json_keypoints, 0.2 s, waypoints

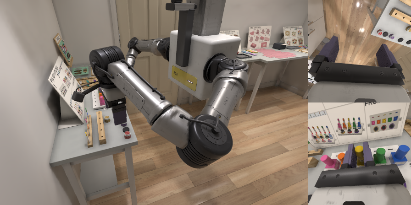R 444 -435 82, 98 -14 -11, -14 -99 0, 19. L 494 165 285, 0 0 -100, 0 -100 0, 94. Base. Camera 590 616 601, -40 -74 -53, -88 47 0
{"right": {"points": [326.0, -418.5, 94.9, 446.8, -415.5, 81.9, 441.4, -454.3, 81.9]}, "left": {"points": [494.5, 164.5, 405.5, 494.5, 107.5, 285.5, 494.4, 221.5, 285.5]}, "base": [0.0, 0.0, 0.000]}

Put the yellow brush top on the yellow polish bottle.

{"right": {"points": [326.0, -418.5, 88.3, 446.2, -419.5, 75.2, 442.0, -450.4, 75.2]}}
